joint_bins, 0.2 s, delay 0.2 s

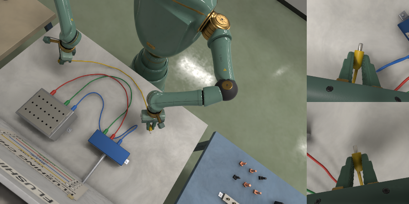R joints 98 46 -114 99 -140 84 -103, 536 -306 963, 30 -25 -92, -65 -76 0, 16. L joints 101 40 -118 98 -138 84 -99, 540 277 963, 30 27 -92, 64 -77 -1, 16. Torso joints 381. Base. Camera 794 237 1921, -37 -3 -93, -56 80 20

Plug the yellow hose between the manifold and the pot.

120 107 134 95 145 105 86 1 119 118 134 98 147 103 82 1 128 128 128 128
